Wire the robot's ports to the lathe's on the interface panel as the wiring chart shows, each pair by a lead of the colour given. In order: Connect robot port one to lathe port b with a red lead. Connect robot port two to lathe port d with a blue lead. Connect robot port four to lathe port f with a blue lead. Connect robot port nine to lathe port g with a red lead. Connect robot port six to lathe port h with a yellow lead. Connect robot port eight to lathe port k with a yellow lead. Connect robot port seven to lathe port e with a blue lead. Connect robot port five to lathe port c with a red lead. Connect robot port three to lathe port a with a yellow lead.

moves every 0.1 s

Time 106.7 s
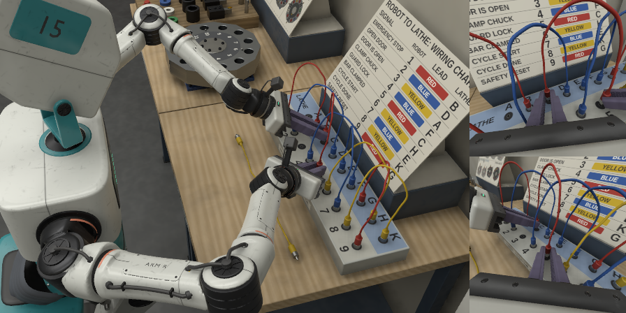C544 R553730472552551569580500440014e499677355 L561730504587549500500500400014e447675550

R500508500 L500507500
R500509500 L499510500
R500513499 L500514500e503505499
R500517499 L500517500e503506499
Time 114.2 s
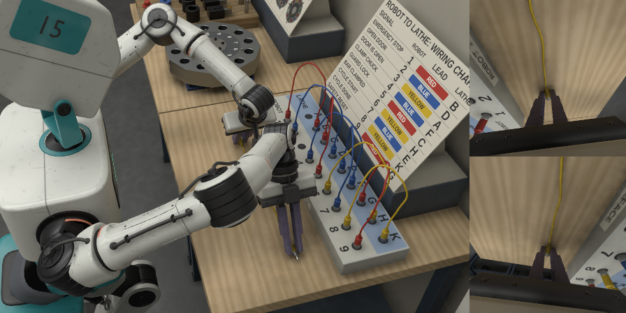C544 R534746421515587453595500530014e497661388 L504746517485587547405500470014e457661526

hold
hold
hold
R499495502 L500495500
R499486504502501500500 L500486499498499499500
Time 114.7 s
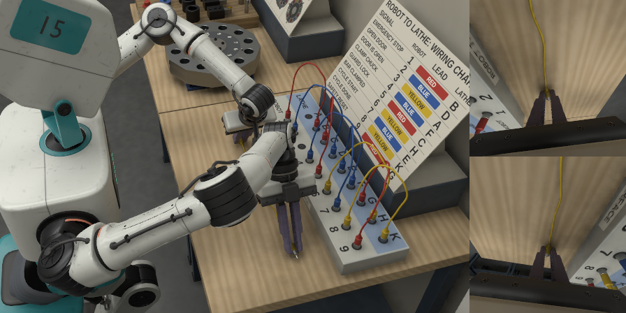C544 R534744422515587453595500530013e496661388 L504744517485587547405500469014e457661526

R498478508506503499500 L501478499495497495500
R497474513511506498500 L502474501492495492500
R496475517515507497500 L501475504489493490500e474485524
R497480518517507497500 L501480507487493489500
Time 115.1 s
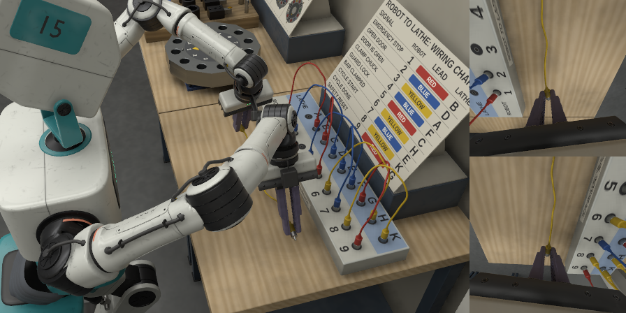C544 R532734428515594469597491521013e494656383 L505733518494594534408508461014e449655534

R496485519517508497500 L501485508487493489500
R497488521516508497500e495493484 L501488510488493489500
R496489523517508498500e495494485 L501490512488492489500
R496491523517508498500 L502491513488492489500
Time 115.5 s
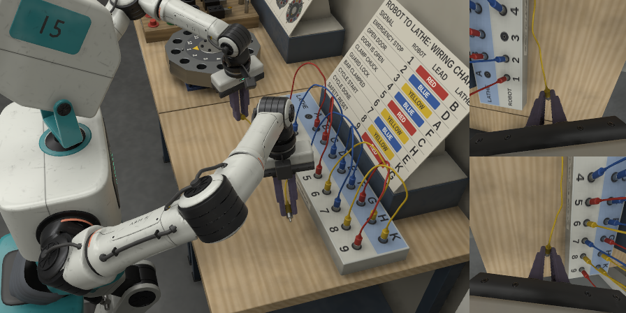C544 R531728438516598492599484505013e492653375 L505728523508599515416515449014e436655547

R497493524517508497500 L502493514488493489500
R497495525517508497500 L502495515488493488500
R496496525517507497500 L502496515487493488500
R497496526517507497500 L502496515487493489500
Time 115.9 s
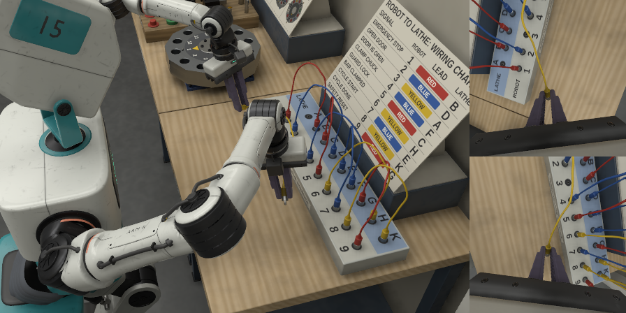C544 R529726449521597515597480489013e491653368 L506726529525597498425518437014e422661559

R498496526517508497500 L503496515488493489500
R499496526517508497500 L503497515488493489500
R500496526517508497500 L504497514488493488500
R500496526517507497500 L505497513488493488500
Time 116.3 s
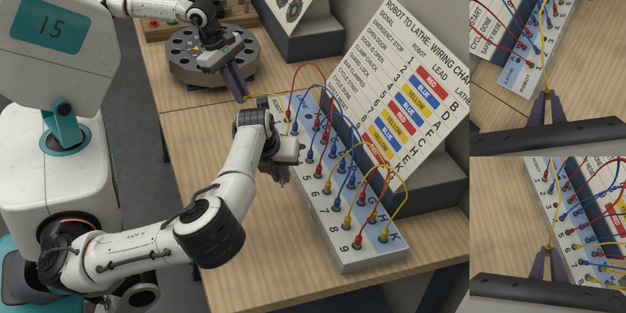C544 R529724461529589536594481471013e491654364 L508724536543589484436518426014e409671568

R501497526516507497500e498498498 L507497513488493489500
R503498526516508497500 L508498512487493489500
R505499526517508497500 L509499511487493488500
R506500525517508497500 L511500510488493488500
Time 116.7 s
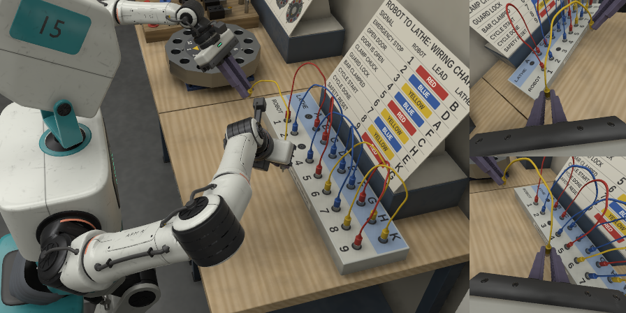C544 R531724472538576553589486456013e491653365 L511724541560576474447513416014e399680572

R508500525517508497500 L515500507488492488500
R509500525517508497500 L518500505488492489500
R510501524517508497500 L522501502488493489500e497506501
R511502524517508497500 L527501498488493488500e505502500
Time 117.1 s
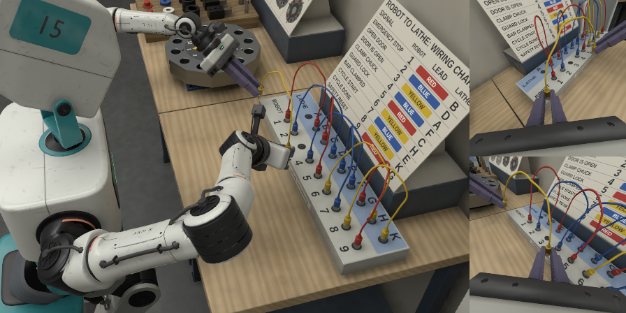C544 R534724483548559565582495443013e494657369 L520724542575558469459504409014e395686573

R512501523514506497500 L533501493490494490500
R514500520509504498500 L537501490494496494500
R513500517505502499500 L538502487497498497500
R511502515 L537502486
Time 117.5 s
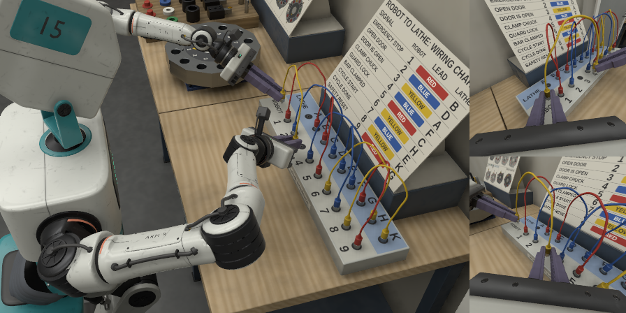C544 R540725492553550569579501439013e500668373 L537725538581549468463500407014e406683571

R510502513 L534503487
R510503512e501501513 L532503487
R508504511e501501513 L527503489
R507505509 L521504491
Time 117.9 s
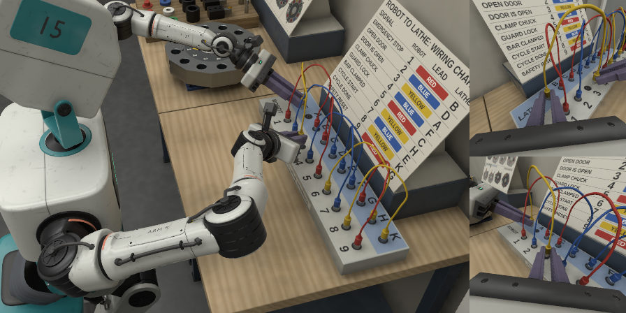C544 R544726497553550569579501439013e500669379 L550726533581549468463500407014e421681567

R505505506 L515504494
R504504505 L510504496
R502502503 L505503498
R501501501
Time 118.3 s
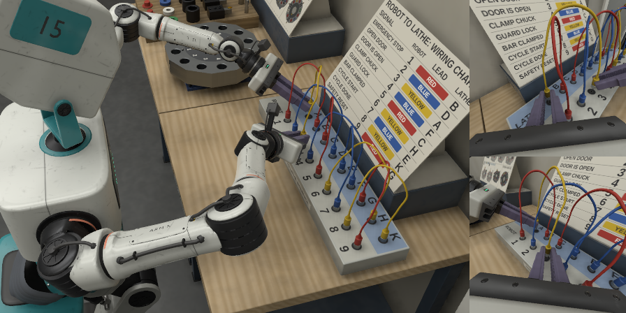C544 R545728499553550569579500439013e501671382 L554728531581549468463500407014e426682566

hold
hold
hold
hold
hold
